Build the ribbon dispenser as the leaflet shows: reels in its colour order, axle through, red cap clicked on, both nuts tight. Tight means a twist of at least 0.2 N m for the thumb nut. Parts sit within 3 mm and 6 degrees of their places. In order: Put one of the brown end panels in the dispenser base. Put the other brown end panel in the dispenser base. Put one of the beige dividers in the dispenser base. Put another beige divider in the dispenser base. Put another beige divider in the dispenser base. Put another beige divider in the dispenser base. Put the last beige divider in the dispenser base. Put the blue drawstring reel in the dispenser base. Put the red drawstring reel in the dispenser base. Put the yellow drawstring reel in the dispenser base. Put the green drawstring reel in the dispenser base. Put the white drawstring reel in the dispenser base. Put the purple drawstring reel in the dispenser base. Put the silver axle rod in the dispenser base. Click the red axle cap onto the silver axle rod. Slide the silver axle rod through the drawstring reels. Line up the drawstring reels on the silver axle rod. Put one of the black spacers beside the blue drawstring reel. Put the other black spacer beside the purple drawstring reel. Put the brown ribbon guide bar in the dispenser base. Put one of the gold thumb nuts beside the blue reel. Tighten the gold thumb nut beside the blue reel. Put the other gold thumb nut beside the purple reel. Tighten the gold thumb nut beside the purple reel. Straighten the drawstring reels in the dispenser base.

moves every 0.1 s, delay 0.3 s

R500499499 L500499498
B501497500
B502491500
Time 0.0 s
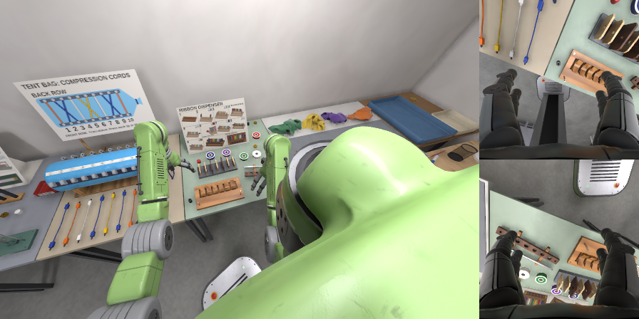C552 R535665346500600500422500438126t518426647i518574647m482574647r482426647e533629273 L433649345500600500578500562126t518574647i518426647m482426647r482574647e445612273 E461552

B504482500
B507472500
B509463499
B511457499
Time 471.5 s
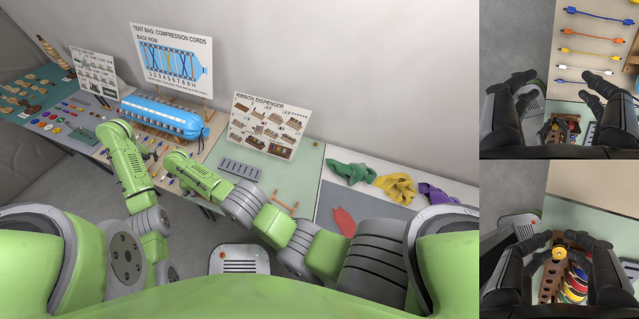C557 R447684328500600499514501599016t518484647i518516646m482519647r482482647e506600282 L398656344487599510528494596070t518543647i518457647m482457647r482543647e440618272 E500557

Rm500482493r500515495
Rt500497500i500504500m500485494r500511495
Rt500491500i500509500m500491495r500505496
Rt500486500i500514500m500498496r500498497
Rt500486500i500514500m500504496r500493498
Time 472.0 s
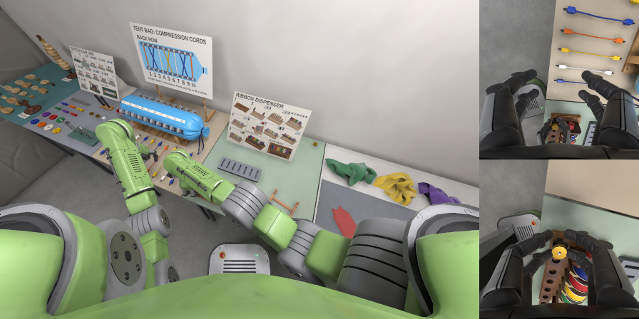C557 R447684328500600500515500599016t518484647i518516646m482518647r482482647e506601282 L398656344487599510528494596070t518543647i518457647m482457647r482543647e439618272 E500557

Rm500506498r500491499
Rm500507499r500490500
Rm500509502r500491502
Rm500509503
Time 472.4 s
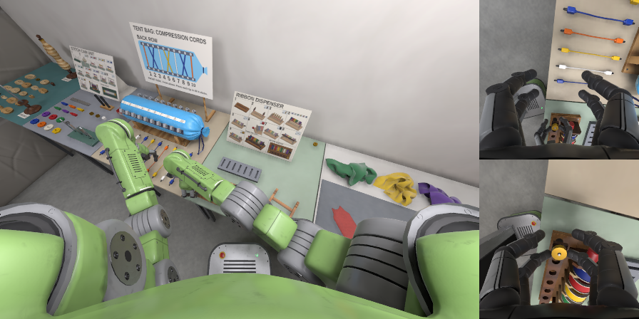C557 R447684328499600500515500599047t518468647i518531647m482522643r482476644e506601281 L398656344487599510528494596070t518543647i518457647m482457647r482543647e440618272 E500557

hold
hold
R500498499500495500500e499503501
R500497498500490500500
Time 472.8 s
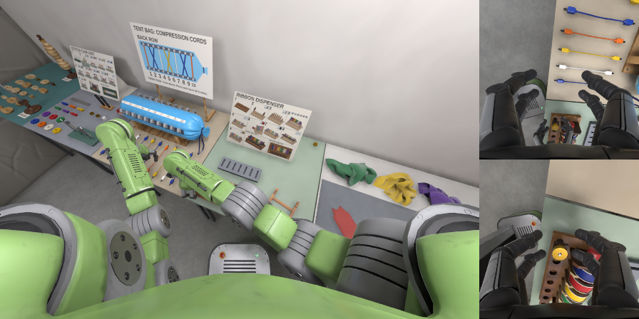C557 R447684328499600500515500599050t518467647i518533646m482531646r482468646e506601282 L398656344487599510528494596070t518543647i518457647m482457647r482543647e440618272 E500557

R501497496500486500500
R501498495500484500500
R501499496500483500500
R502500496500483500500
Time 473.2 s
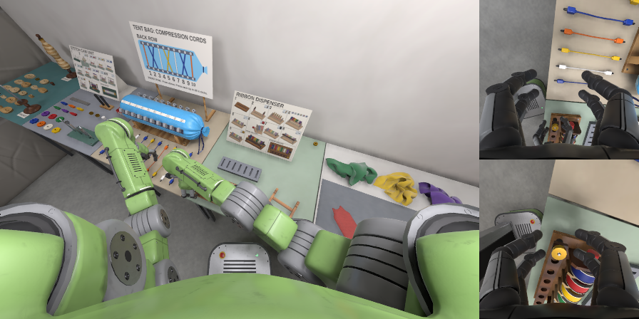C557 R447683327499600500502500600050t518467647i518533646m482532646r482468646e506601281 L398655344487599510528494596070t518543647i518457647m482457647r482543647e440617272 E500557

R502500496500483500500
R502500496500483500500
R502500497500485500500
R502500498500488500500
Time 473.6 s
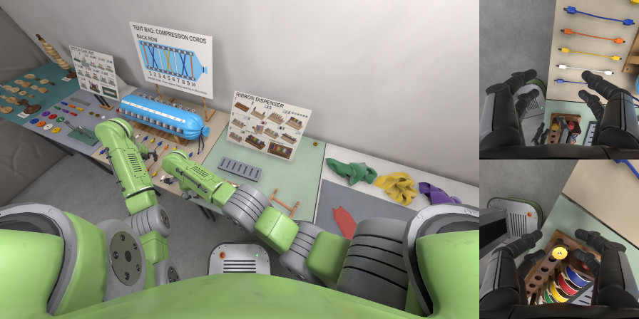C557 R447683326500600500476500597050t518467647i518533646m482532646r482468646e507602280 L398655344487599510528494596070t518543647i518457647m482457647r482543647e440617272 E500557

hold
hold
R501500499500500500500
Rt500505500i500495500m500495500r500504500
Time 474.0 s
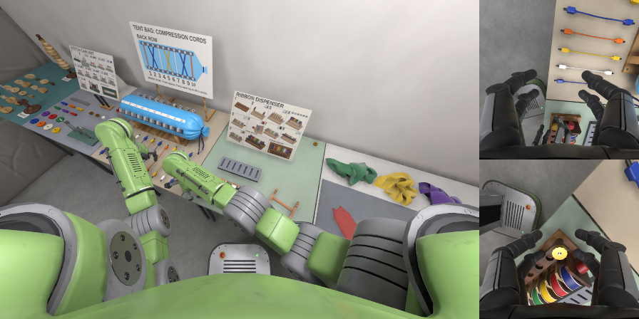C557 R447683325500600500460500592050t518467647i518533646m482532646r482468646e507603280 L398655344487599510528494596070t518543647i518457647m482457647r482543647e440617272 E500557

hold
Rt500505500i500495500r500504500
Rt500505500i500495500m500495500r500504500
Rt500505500i500495500m500495500r500504500
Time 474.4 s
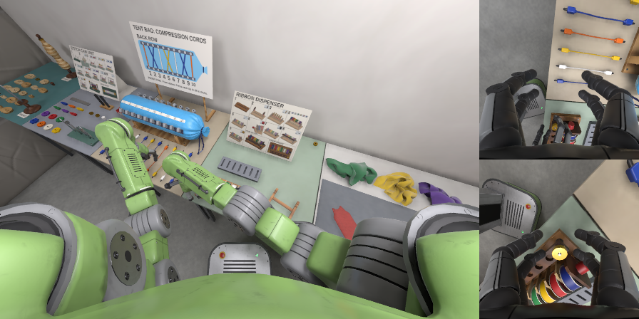C557 R447683325500600499460500592046t518469647i518531646m482531646r482469646e507603280 L398655344487599510528494596070t518543647i518457647m482457647r482543647e440617272 E500557

Rt500505500i500495500r500504500
Rt500505500i500495500m500495500r500504500
Rt500505500i500495500m500495500r500504500
Rt500505500i500495500r500504500
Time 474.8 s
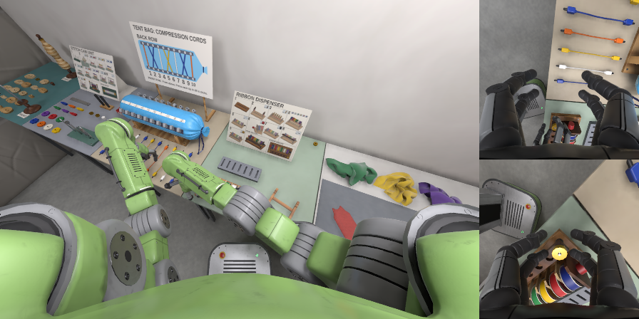C557 R447683325500600499460500592034t518475647i518525646m482525646r482474646e507603280 L398655344487599510528494596070t518543647i518457647m482457647r482543647e440617272 E500557

Rt500505500i500495500m500495500r500504500
Rt500505500i500495500m500495500r500504500
Rt500505500i500495500m500501500r500504500
Rt500505500i500495500m500501500r500499500
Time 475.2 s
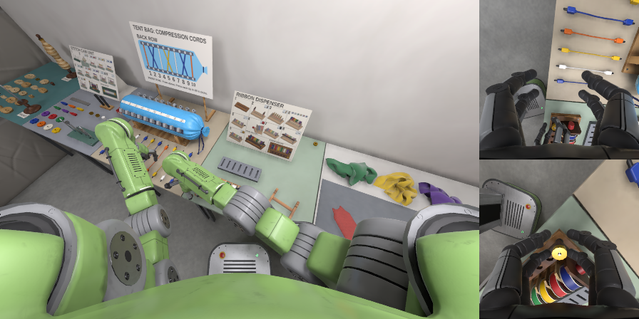C557 R447683325500600499460500592020t518482647i518519646m482520647r482479646e507603280 L398655344487599510528494596070t518543647i518457647m482457647r482543647e440617272 E500557

Rt500505500i500495500r500499500
Rt500505500i500495500
R501499499t500505500i500495500
Rt500505500i500495500
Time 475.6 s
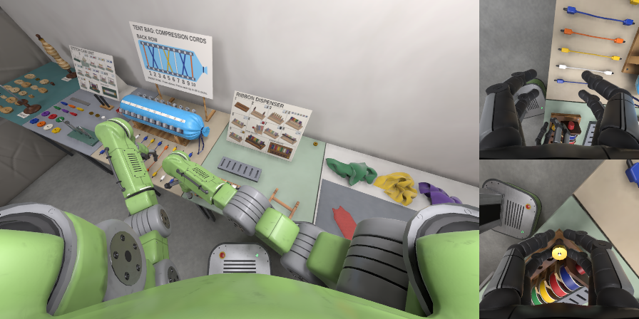C557 R447683325500600499460500592010t518488647i518514647m482521647r482480646e507603280 L398655344487599510528494596070t518543647i518457647m482457647r482543647e440617272 E500557

Rt500505500i500495500
Rt500501500i500499500m500498500r500501500
Rt500508496i500488494m500486495r500513496
Rt500518489i500473484m500471487r500528488
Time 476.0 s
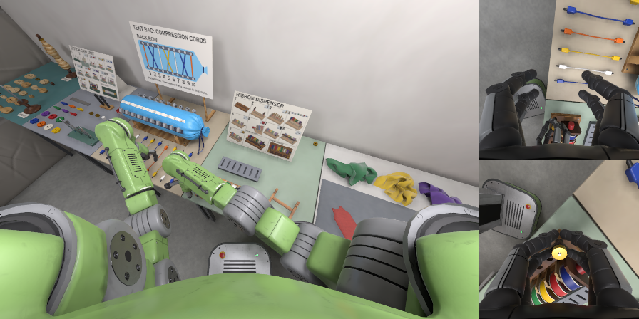C557 R447683325500600499460500592000t518495647i518507647m482519647r482481646e507603280 L398655344487599510528494596070t518543647i518457647m482457647r482543647e440617272 E500557

Rt500527482i500462472m500459476r500540477
Rt500528481i500461471m500457474r500541475
Ri500461471m500458474
hold
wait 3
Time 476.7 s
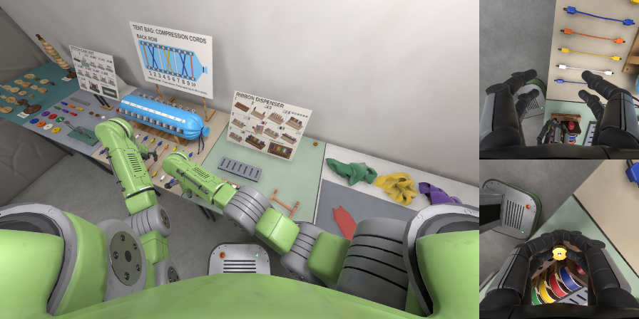C557 R447683325500600499460500592000t518497645i518506645m482517646r482483646e507603280 L398655344487599510528494596070t518543647i518457647m482457647r482543647e440617272 E500557

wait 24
R501498499500502500500
R501498500500506500500
R501498500500509500500
R501498501501510500500
R500498501501511500500
R500498501500511500500
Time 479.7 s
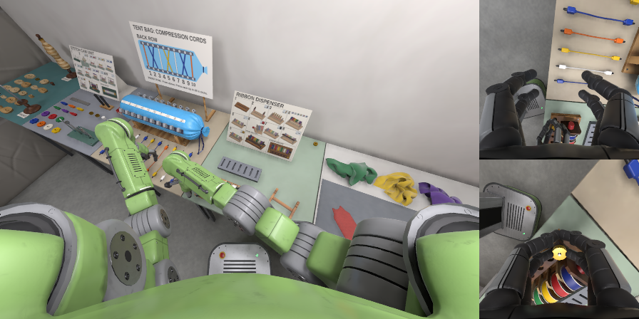C557 R447683326500600499468501595000t518497645i518506645m482517646r482483646e507603280 L398655344487599510528494596070t518543647i518457647m482457647r482543647e440617272 E500557

R501498501500510500500
R501498500500508500500
R501499499500505500500
hold
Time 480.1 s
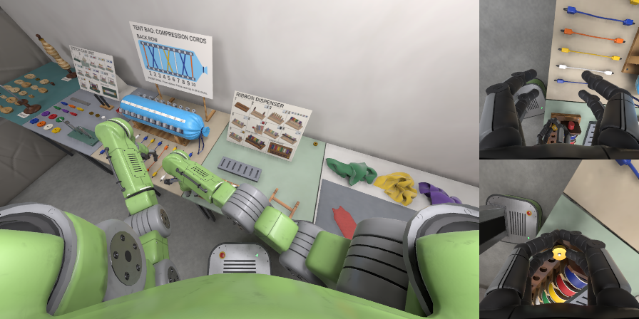C557 R447683326500600500482500598000t518497645i518506645m482517646r482483646e507602281 L398655344487599510528494596070t518543647i518457647m482457647r482543647e440617272 E500557

R501498499
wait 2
R501499499500504500500
R500499500500507500500
R501499500500509500500
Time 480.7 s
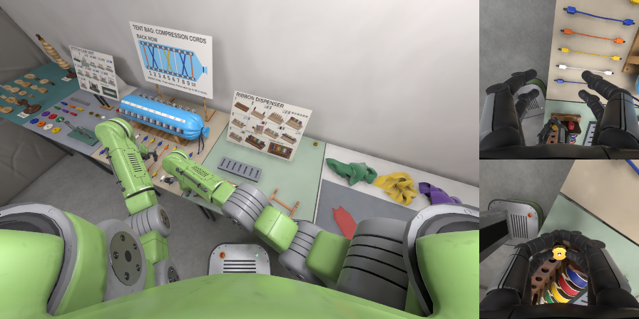C557 R447683326500600499486500599000t518497645i518506645m482517646r482483646e506601281 L398655344487599510528494596070t518543647i518457647m482457647r482543647e440617272 E500557

R501499500500511500500
R501499500500512500500
R501499500500512500500
R501499500500510500500
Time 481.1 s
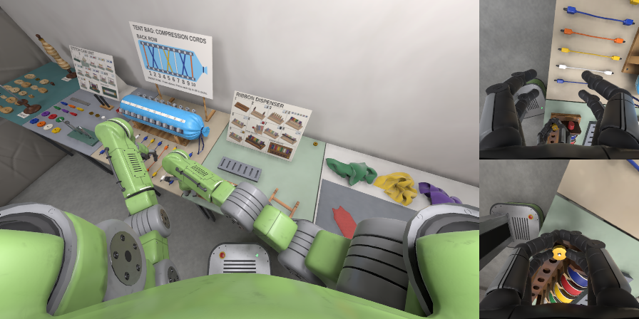C557 R446683327500600499493501600000t518497645i518506645m482517646r482483646e506601281 L398655344487599510528494596070t518543647i518457647m482457647r482543647e440617272 E500557

R502499500500508500500
hold
hold
Ri500462472m500459475r500540476
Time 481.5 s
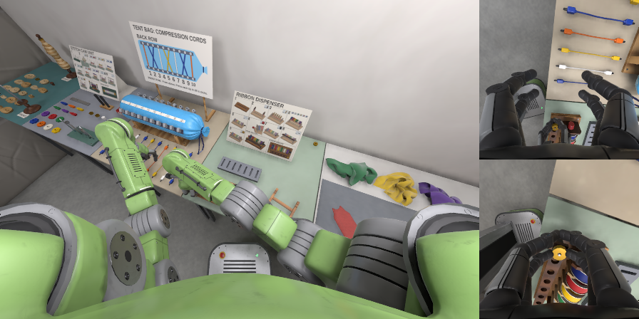C557 R446683327500600499509501600000t518497645i518506645m482517646r482483646e506600282 L398655344487599510528494596070t518543647i518457647m482457647r482543647e440617272 E500557

Rt500515490i500475483m500470484r500529485
Rt500490499i500503497m500495496r500505497
Rt500473501i500524501m500513500r500486501
R501499499t500474502i500528502m500516501r500483501
Rt500480502m500517501r500482501
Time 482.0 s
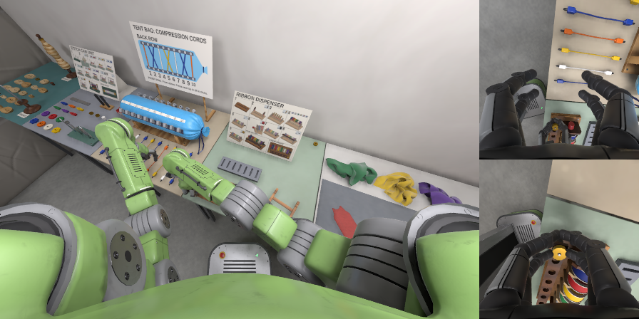C557 R447683328500600499511501599000t518496645i518506645m482517646r482483646e506600282 L398655344487599510528494596070t518543647i518457647m482457647r482543647e440617272 E500557

R501499499501501500500m500509501r500491501
Rm500502500r500498500
hold
Rr500502500
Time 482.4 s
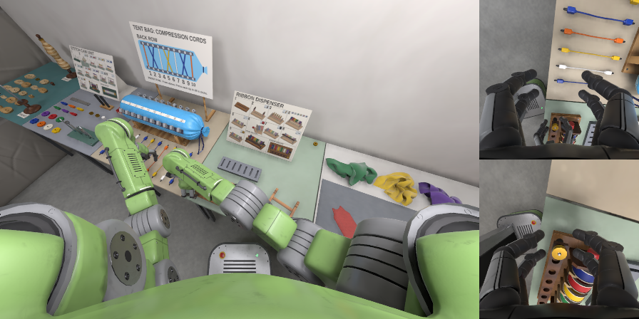C557 R447683328500600500512500599047t518468647i518532646m482534646r482465647e506600282 L398655344487599510528494596070t518543647i518457647m482457647r482543647e440617272 E500557

R501499499
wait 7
Re503530498
hold
hold
R501498499
R501493498
R501487498
R502480497
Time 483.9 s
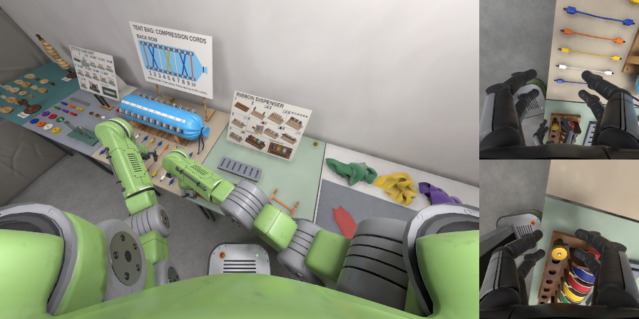C557 R447683328500600500513500599050t518467647i518533646m482533647r482467647e506600282 L398655344487599510528494596070t518543647i518457647m482457647r482543647e440617272 E500557

R503473497500501500500
R508469495500504500500
R514467493501507500500
R522469492502510499500
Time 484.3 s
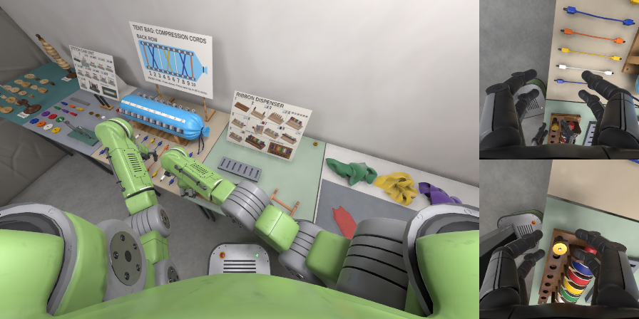C557 R447676327499600500513500599050t518467647i518533646m482533647r482467647e507597280 L398655344487599510528494596070t518543647i518457647m482457647r482543647e440617272 E500557

R529474492503512499500
R537482495503513499500
R543489498503513500500
R546494500503513500500
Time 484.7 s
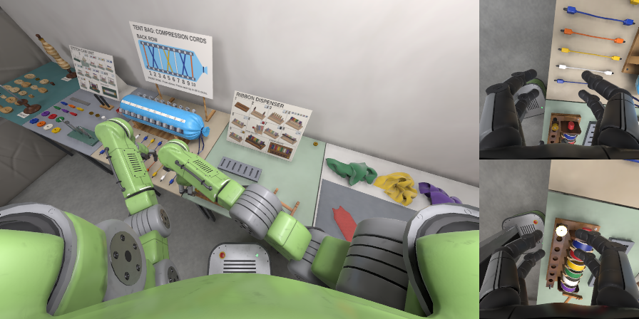C557 R453663325499600503524497597050t518467647i518533646m482533647r482467647e516593274 L398655344488599510528494596070t518543647i518457647m482457647r482543647e440617272 E500557

R547497500503514499500
R548498500503514499500
R549498500503513500500
R549498500503513500500
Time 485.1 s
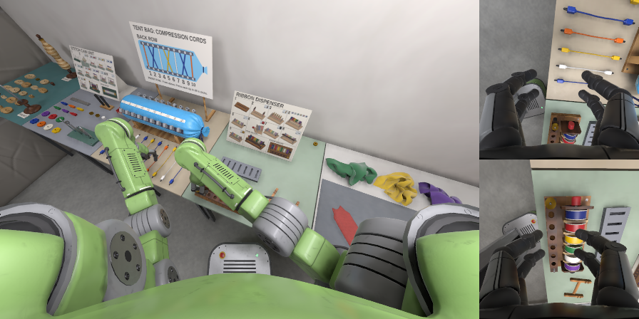C557 R469659324499600508540493591050t518467647i518533646m482533647r482467647e527598268 L398655344488599510528494596070t518543647i518457647m482457647r482543647e440617273 E500557

R549497500503513499500
R548497501503513500500
R547498502504513500500
R547499503504513500500
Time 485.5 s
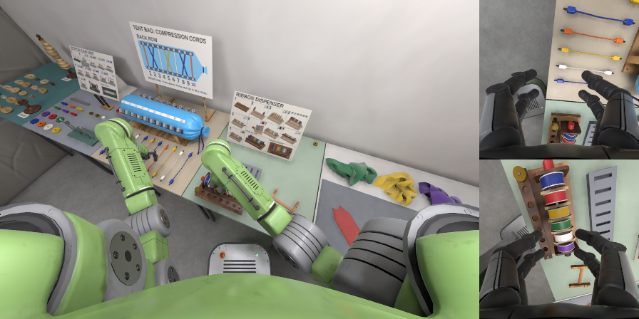C557 R489658325500599513558489581050t518467647i518533646m482533647r482467647e539607260 L397655344488599510528494596070t518543647i518457647m482457647r482543647e439617273 E500557

R548500504504512501500
R548501504504512501500
R548501504504513501500
R548500504504513501500
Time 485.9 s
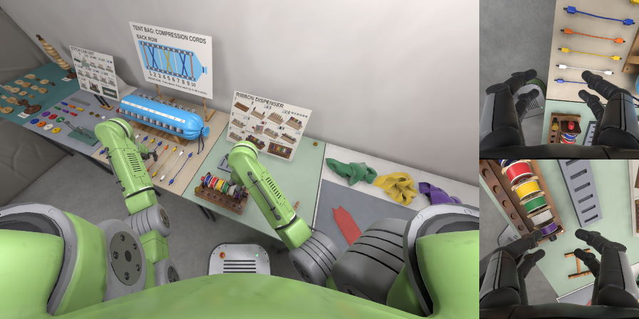C557 R511656326502598519574486566050t518467647i518533646m482533647r482467647e550611249 L397655344488599510528494596070t518543647i518457647m482457647r482543647e439617273 E500557

R547499505504512501500
R547498505505512501500
R546498506505512501500
R545499508504511501500
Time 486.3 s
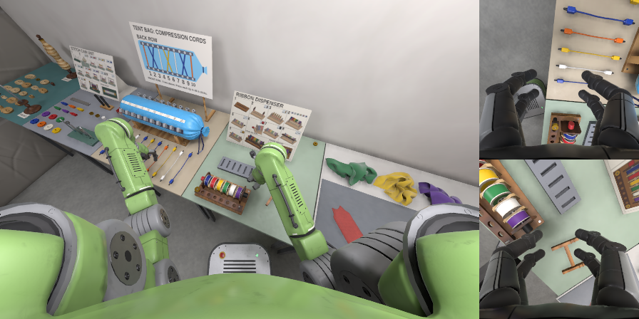C557 R529656328503597523584485553050t518467647i518533646m482533647r482467647e552612243 L397655344488599510528494596070t518543647i518457647m482457647r482543647e439617273 E500557

R544499511504511502500
R543499515504511502500
R543499518505510501500
R501500499500500500500
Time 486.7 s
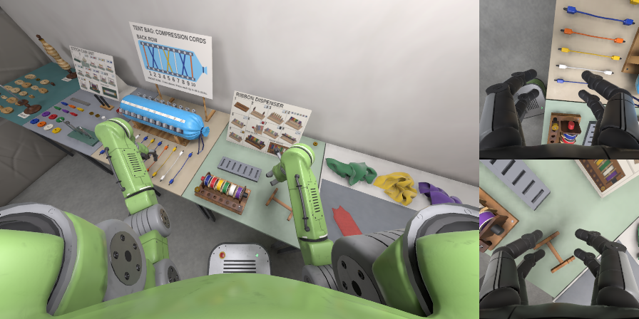C557 R549656332504596528592485537050t518467647i518533646m482533647r482467647e552613239 L397655344487599510528494596070t518543647i518457647m482457647r482543647e439617273 E500557

hold
hold
R499499499
hold
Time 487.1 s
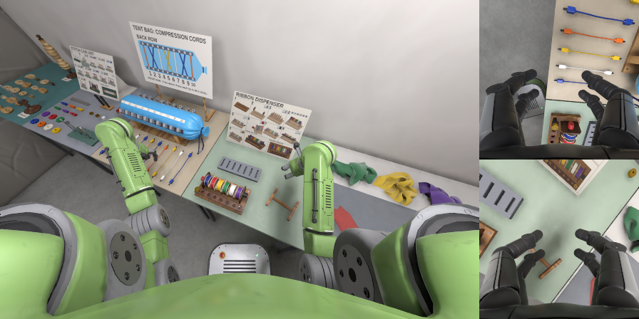C557 R559656335504595530595487528050t518467647i518533646m482533647r482467647e551613240 L397655344487599510528494596070t518543647i518457647m482457647r482543647e439617272 E500557

hold
hold
hold
R500499498
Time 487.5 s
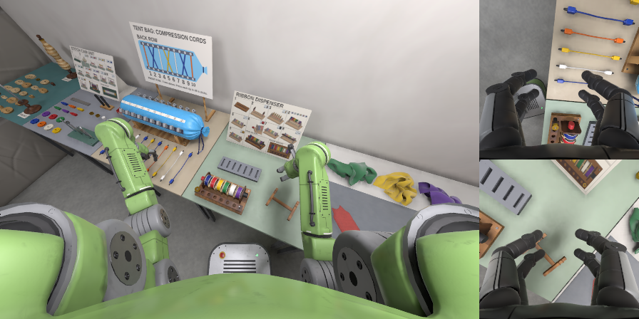C557 R558656335505595530595486529050t518467647i518533646m482533647r482467647e551613241 L397655344487599510528494596070t518543647i518457647m482457647r482543647e439617273 E500557

hold
hold
hold
R510500505501502500500
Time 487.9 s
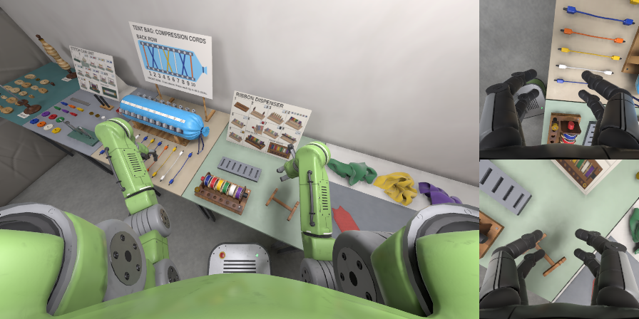C557 R558656335505595530595486529050t518467647i518533646m482533647r482467647e551613241 L397655344487599510528494596070t518543647i518457647m482457647r482543647e439617273 E500557

R520500512502504501500
R501500499500500500500
hold
R494499494
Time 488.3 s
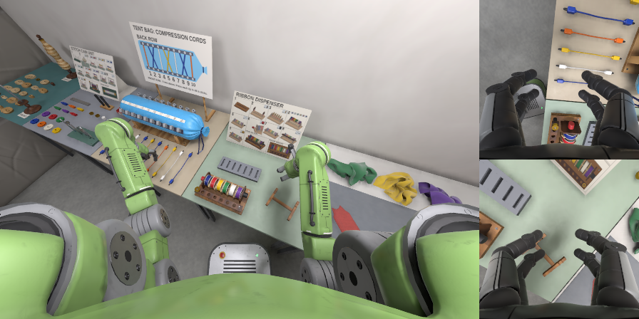C557 R561656337505595531595486527050t518467647i518533646m482533647r482467647e551614243 L397655344487599510528494596070t518543647i518457647m482457647r482543647e439617273 E500557

hold
hold
R501501501t500501500r500501500
R502507505500501500500t500502500i500498500m500497500r500503500
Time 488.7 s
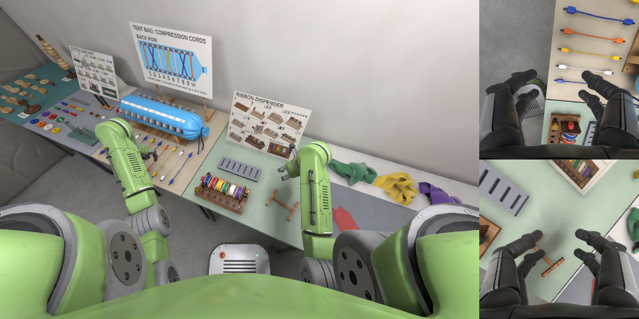C557 R560656336505595531595486527050t518467647i518533646m482533647r482467647e551613241 L397655344487599510528494596070t518543647i518457647m482457647r482543647e439617273 E500557

R503515509500502500500t500507498i500491498m500491498r500510498
R504523514499503501500t500502500i500498500m500498500r500503500
R505528519499504501500t500499500r500499500
R508529521500504501500t500497501
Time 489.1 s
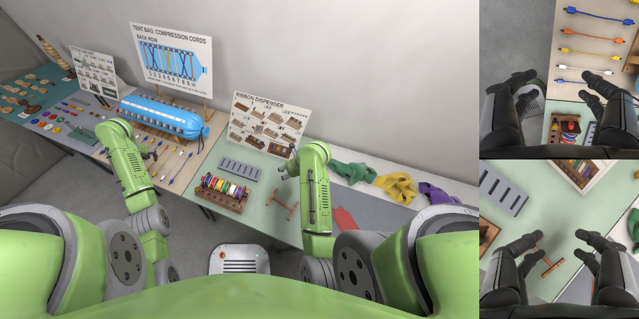C557 R560658337506595530595486527048t518468647i518532646m482532647r482469647e551614244 L397655344487599510528494596070t518543647i518457647m482457647r482543647e439617273 E500557

R513526521501505501500
R522520519502506501500
R529514518503506501500
R534511518504507501500
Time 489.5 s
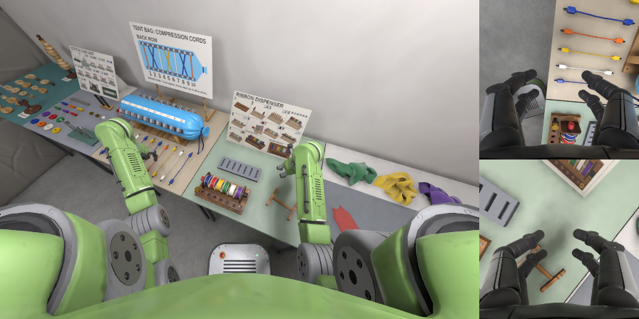C557 R563670346506596529597488521045t518469647i518530646m482530646r482470647e552618253 L397655344487599510528494596070t518543647i518457647m482457647r482543647e439617273 E500557

R535509518505508501500
R536507518505508501500
R536505518505508501500
R536504520505508502500
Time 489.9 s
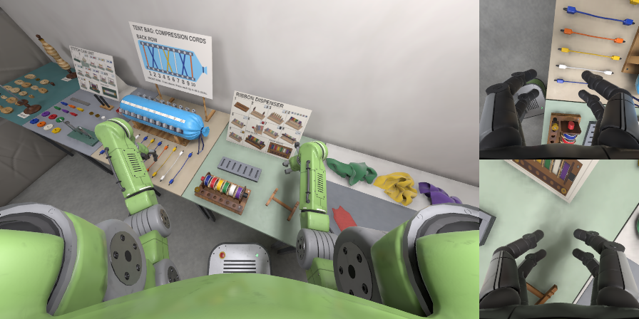C557 R573676353506595531599489513046t518469647i518531646m482531647r482470647e554620258 L397655344487599510528494596070t518543647i518457647m482457647r482543647e439617273 E500557

R535502521506509502500
R534501522506509501500
R533501522506509501500
R532501523506508501500
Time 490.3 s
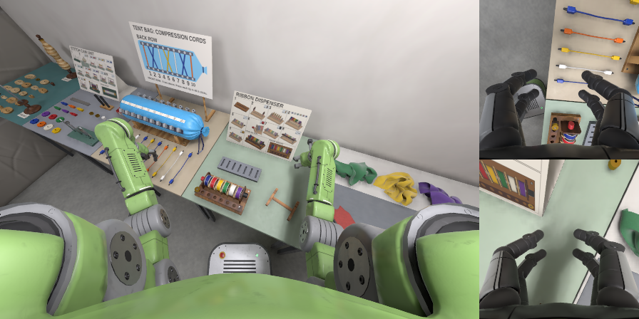C557 R591679363508593536600492499046t518469647i518531646m482531647r482469647e560620269 L397655344487599510528494596070t518543647i518457647m482457647r482543647e439617272 E500557

R530501525505507501500
R526501529504506501500
R522500533503506501500
R518500535502505501500
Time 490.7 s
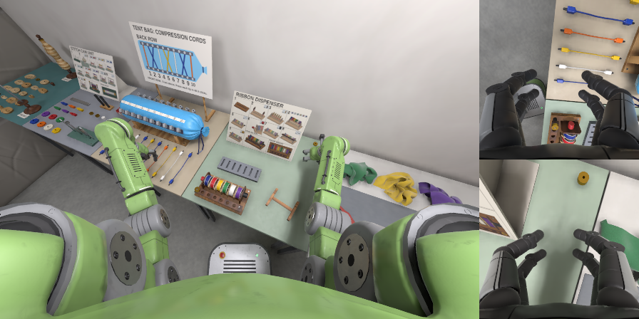C557 R604680373510590542599495486046t518469647i518531646m482531647r482469647e567619278 L397655344487599510528494596070t518543647i518457647m482457647r482543647e439617272 E500557

R516500536502504501500
R515501534502503501500
R514500531502503501500
R511499524502503501500
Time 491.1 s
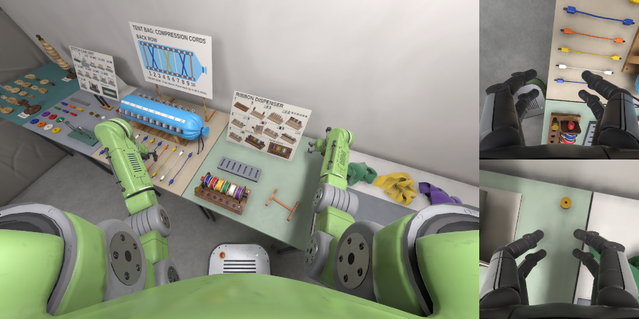C557 R614681388512589544598498479046t518469647i518531646m482531647r482469647e574613293 L397655344487599510528494596070t518543647i518457647m482457647r482543647e439617272 E500557

R507499516
R503499508501501500500
hold
hold
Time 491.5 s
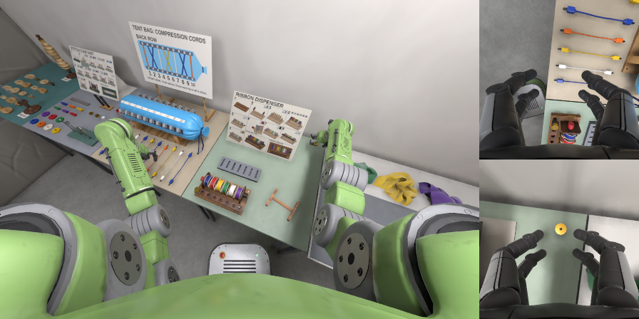C557 R619682400512589545597500475046t518469647i518531646m482531647r482469647e580605305 L397655343487599510528494596070t518543647i518457647m482457647r482543647e439617272 E500557

hold
hold
hold
hold
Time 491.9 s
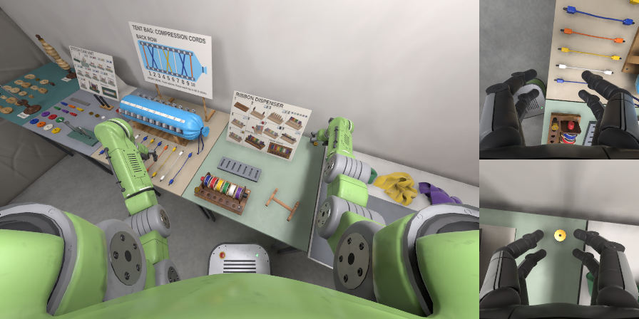C557 R620682402512588545597500474046t518469647i518531646m482531647r482469647e580604306 L397655343487599510528494596070t518543647i518457647m482457647r482543647e439617272 E500557

R499499499
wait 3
R499498499e499508499 L500500499
L500503499
Re499508499 L500506499
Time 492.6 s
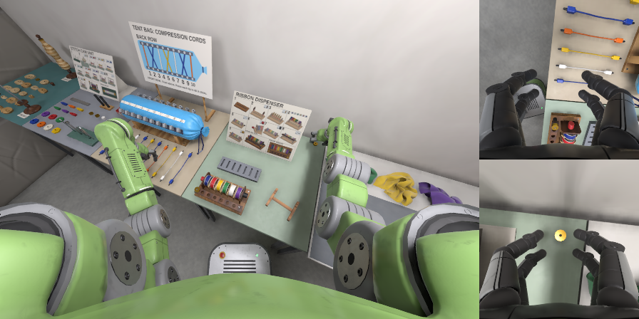C557 R619682402512588545597500474046t518469647i518531646m482531647r482469647e580604306 L397655343487599510528494596070t518543647i518457647m482457647r482543647e439617272 E500557

R500497499e499509499 L499509499
Re499512499 L500513499e500512501
Re499512499 L500515499e500514501
Re499513499 L500517499e500517501
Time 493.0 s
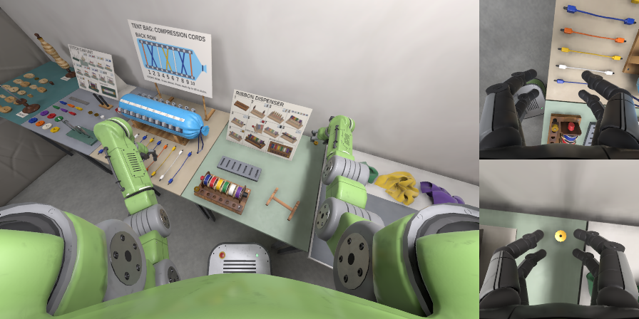C557 R619678402512588545597500474046t518469647i518531646m482531647r482469647e579606305 L397654343487599510529494596070t518543647i518457647m482457647r482543647e439617272 E500557

Re500514500 L499518499e500519501
Re500512500 L499519499e500519501
Re500511501 L500520499e500518500
Re501510501 L500517499e500516501
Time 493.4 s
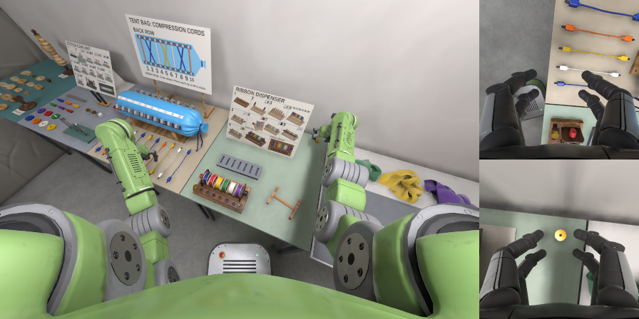C557 R619672402512588545597500474046t518469647i518531646m482531647r482469647e579606304 L397655344487599510528494596070t518543647i518457647m482457647r482543647e439618272 E500557

Re501509502 L500514498e499515501
Re501508502 L500513498e499514501
Re501508502 L500513499e499513501
Re501507502 L500511499e499511502
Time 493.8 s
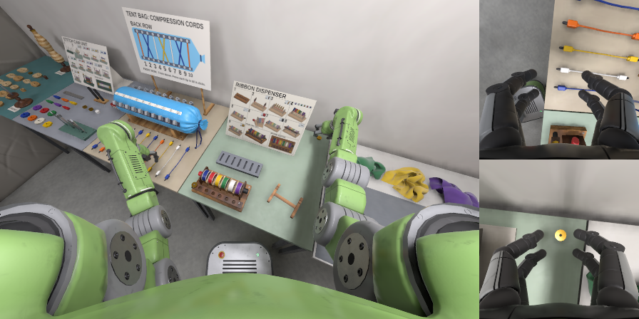C557 R619666402512588545597500474046t518469647i518531646m482531647r482469647e579605303 L397657343487599510529494596070t518543647i518457647m482457647r482543647e439619272 E500557

Re501506502 L500509499e499510502
Re501506502 L499509499e499509501
Re501505502 L499508499e499508501
R500500499e501504502 L500507499e499507501
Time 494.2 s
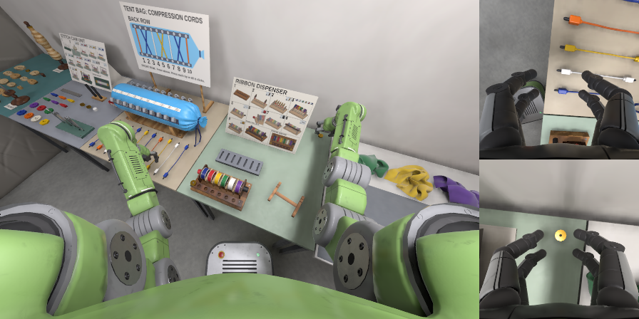C557 R619661402512588545597500474046t518469647i518531646m482531647r482469647e579604303 L397658343487599510528494596070t518543647i518457647m482457647r482543647e439620272 E500557

Re501504502 L500504499e499506502
Re501504502 Le499504502
Re501502502 Le499502502
hold
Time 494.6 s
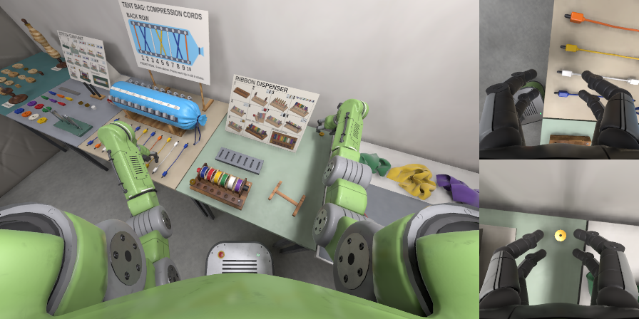C557 R620658402512588545597500474046t518469647i518531646m482531647r482469647e579603303 L397658343487599510528494596070t518543647i518457647m482457647r482543647e439620272 E500557

Re500500502 Le499500502
hold
R499500499500501500500
R500502501500503500500
R501504503500506500500t500501500
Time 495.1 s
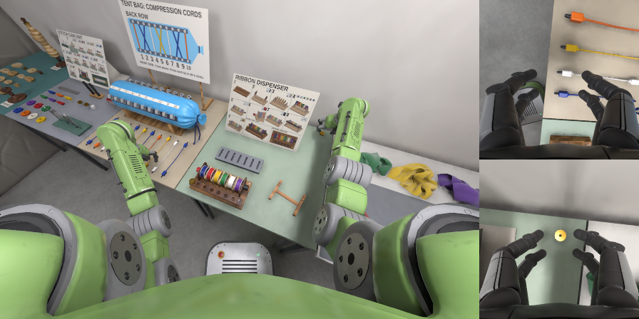C557 R620657402512588545597500474046t518469647i518531646m482531647r482469647e579603304 L397657343487599510528494596070t518543647i518457647m482457647r482543647e439619272 E500557

R503505506500510500500
R503506508500512500500m500499500
R503507508500512500500i500499500
R503508507501511500500
